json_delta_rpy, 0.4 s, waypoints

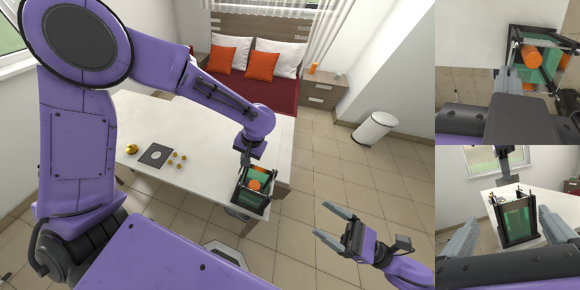R 356 -227 189, 28 96 4, 96 -28 0, 94. L 439 57 224, 4 3 -100, -11 -99 -3, 3. Base. Camera 120 30 689, 58 25 -77, 40 -92 0

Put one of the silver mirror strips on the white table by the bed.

{"right": {"position": {"x": 0.5, "y": -0.2, "z": -0.2}}, "left": {"position": {"x": 88.5, "y": 45.1, "z": 1.6}, "rotation": {"roll": 11.8, "pitch": -7.6, "yaw": -24.0}, "grip": 0.05}, "base": {"forward": 0.2, "left": -0.2, "turn_left": 0.0}}
